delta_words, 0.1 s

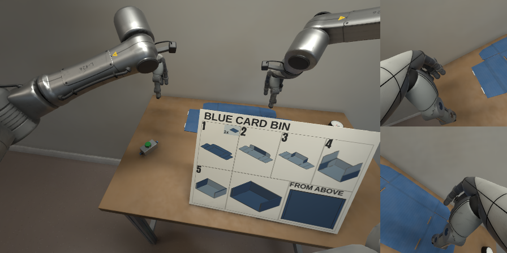R 292 409 526, 1 99 -10, 16 10 98, 46, tips 12 7 133, 16 92 133, 6 47 80, -11 43 71. L -100 362 523, 6 99 -13, -2 -13 -99, 82, tips 11 -2 134, 25 -101 135, 6 -100 135, -11 -101 131. Base. Head -9 47. Camera 1406, 0 73 68, 100 0 0

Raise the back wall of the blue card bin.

R right 32 down 37 away 9 tipnear 1 cw 3 close 4t501504496i500497496m500500500r500500500 L right 43 down 31 away 17 tipnear 1 cw 2 tipright 1 close 5t500498500i500501500m500501500r500501500 B500500500
